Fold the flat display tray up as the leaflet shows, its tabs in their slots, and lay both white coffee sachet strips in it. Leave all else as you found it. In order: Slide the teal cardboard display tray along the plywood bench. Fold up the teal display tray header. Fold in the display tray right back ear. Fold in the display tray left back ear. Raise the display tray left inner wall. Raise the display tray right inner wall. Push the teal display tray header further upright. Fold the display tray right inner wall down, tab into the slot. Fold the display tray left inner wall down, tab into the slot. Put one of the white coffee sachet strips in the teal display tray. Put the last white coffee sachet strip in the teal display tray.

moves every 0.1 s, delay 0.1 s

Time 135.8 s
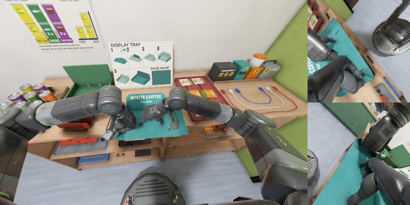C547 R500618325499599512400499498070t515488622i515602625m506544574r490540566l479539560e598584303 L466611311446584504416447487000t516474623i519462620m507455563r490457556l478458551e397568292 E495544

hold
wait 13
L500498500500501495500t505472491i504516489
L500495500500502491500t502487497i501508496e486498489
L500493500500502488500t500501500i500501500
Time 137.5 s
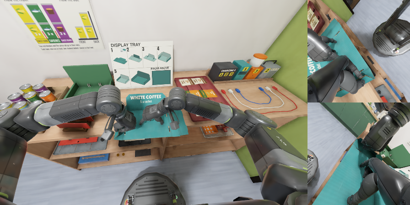C548 R500618325499599512400499498070t515488622i515602625m506544574r490540566l479539560e598584303 L465610311450586505414451488001t516474623i519461621m507455563r490457556l478458551e395568290 E495544

L500493500501501488500i500499500
L499494500501501487500t500502499i500499500
L498495500501501488500t501501500i500498501
L497494500501502488500t500502499i499497501
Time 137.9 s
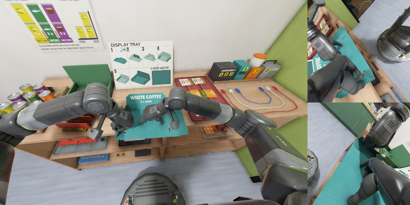C548 R500618325499599512400499498070t515488622i515602625m506544574r490540566l479539560e598584303 L466608311465593507407465489005t516478623i519460621m507455563r490457556l478458551e388568283 E495544

L497494500501501488500t500506501i497482503m500501505r500502504l500502504
L497493500501501488500t500511500i497474503m500502507r500501503l500501503
L497493501500501489500t500513501i498472503m500501509r500502507l501502506
Rt503504501 L498492501500500492500t500515501i499474502r500501504l501500503
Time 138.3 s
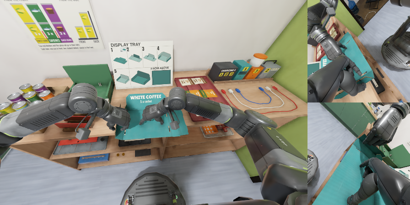C548 R500618325499599512400499498070t515488622i515602625m506544574r490540566l479539560e598584302 L465605311481598508402482491030t516490624i516433625m507457571r490459561l478460556e382569276 E495544

L499491501500499494500t499515501i499476501m500499504r500500504l500500503
L499487501500499496500t500514500i499477500r500500502l500500502
Ri502489502 L499484501500500496500t500514498i500480499m500500502r500500502
L498482502501500495500t500510498i500485499
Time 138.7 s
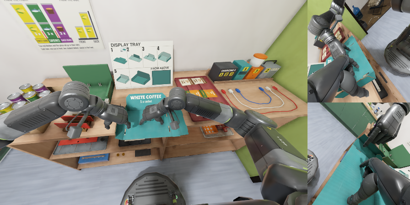C548 R500618325499599512400499498070t516487622i515602625m506544574r490540566l479539560e598584302 L465601311486599508401487490059t515506624i515407626m507456573r490459564l478460558e380567273 E495544

L498481502501500495500i500488498r500500502l501500501
L499480502500500495500i500493499r500501501
L500481502500501495500i500496499r500501501
R503509499499500499500 L500488502
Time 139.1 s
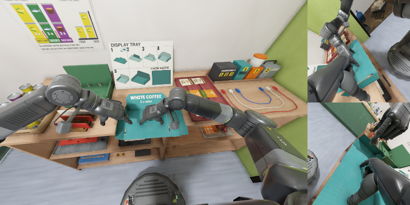C548 R500618325499599512400499498070t516487622i516602625m506544574r490540566l479539560e598584302 L464593312493599509401494490071t515512623i515395624m507457574r490460566l479460559e379565271 E495544

Ll500501501
hold
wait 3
Ri501489503 L502500500
hold
